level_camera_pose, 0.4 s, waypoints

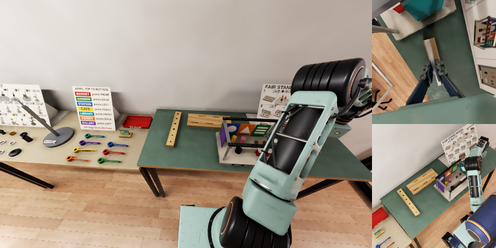R 612 530 365, 0 100 0, 22 0 98, 9. Base. Camera 617, 0 72 70, 100 0 0
R653632341500600500522500598009 B500500500

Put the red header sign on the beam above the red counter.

R645608340500600500518500598000
